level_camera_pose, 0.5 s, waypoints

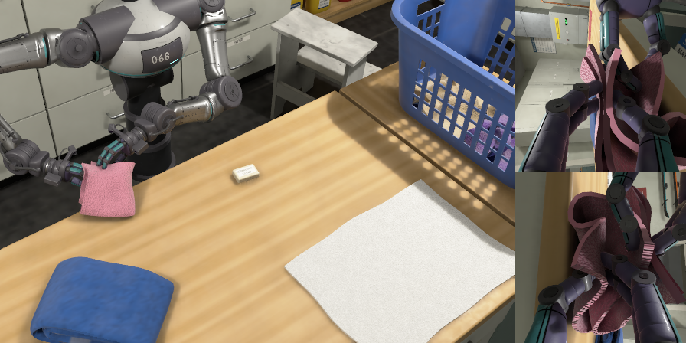R -299 1039 983, 96 14 -26, 13 -99 -4, 0, tips 0 -6 97, 8 3 98, -8 3 97. L -278 1002 998, -61 15 -78, 9 99 12, 4, tips 0 12 98, 8 -4 98, -8 -3 97. Camera 1076, 4 71 70, 100 -5 0
R425760496596514474513401496000t500500500i500500500m500500500 L430751499439515422509599512004t500500500i500500500m500500500

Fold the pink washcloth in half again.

R432752494596514474513401496000t500518489i500485492m500486492 L438744498439515422509599512000t500478488i500517491m500514493
